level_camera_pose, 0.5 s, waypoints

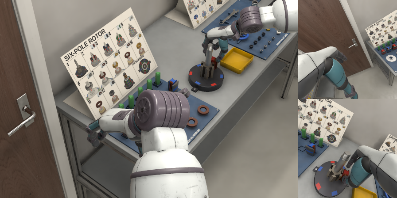R 281 1138 1373, -8 99 -7, -76 -2 64, 18, tips 21 30 153, 23 86 155, 9 53 89. L -61 805 613, 0 100 0, 86 0 -51, 119, tips 21 14 152, 30 -130 154, 6 -130 154. Camera 1242, 0 72 70, 100 0 0
R570785593492599493424498564018t500500500i500500500m500500500 L485701403500600500586500449119t500500500i500500500m500500500

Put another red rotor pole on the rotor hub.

R568754591492600494418497557020m500502504
